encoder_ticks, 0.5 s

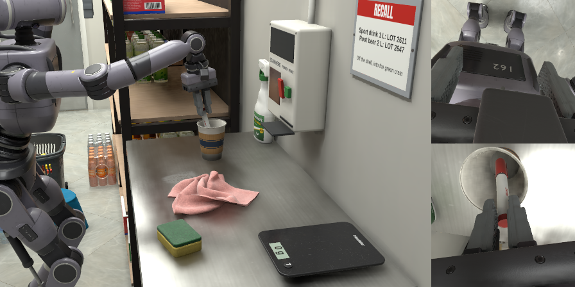R joints 96 34 -68 44 -105 102 84, 606 -381 150, 15 3 -99, -96 -24 -15, 16. L joints 163 -6 -115 57 -14 110 -120, 279 -23 415, 0 0 -100, 0 -100 0, 94. Torso joints 347. Camera 346 -1802 562, 19 92 -34, 98 -21 -1
3137,2439,1272,2547,854,3210,3000,16,3905,1982,744,2697,1892,3300,684,94,347

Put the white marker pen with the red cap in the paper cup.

3123,2435,1269,2532,855,3196,2981,36,3905,1982,744,2697,1892,3300,684,94,347
